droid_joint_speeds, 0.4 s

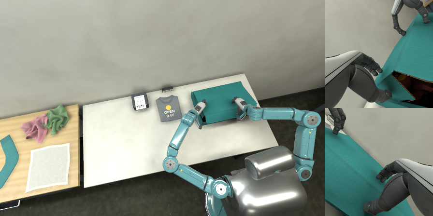R joints 146 21 -99 100 77 -78 81, 620 -39 156, 14 1 -99, 99 1 14, 67, tips 16 3 124, 21 85 126, 4 86 126. L joints 120 57 -82 98 104 -40 -8, 673 177 140, 31 -33 -89, -61 65 -45, 49, tips 15 -14 124, 21 -76 125, 4 -79 125. Torso joints 76. Base. Camera 170 503 1344, 43 -4 -90, -20 -98 -5

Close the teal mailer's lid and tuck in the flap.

[-0.01, 0.04, -0.14, 0.39, -0.59, 0.02, 0.47, 0.41, -0.001, 0.030, 0.000, 0.001, 0.006, 0.000, 0.000, 0.010, 0.000, 0.00, 0.00, 0.00, 0.00, 0.00, 0.00, 0.00, 0.48, 0.000, 0.000, 0.000, 0.000, -0.005, -0.003, 0.000, 0.000, 0.000, 0.000, 0.000, 0.000, 0.000]
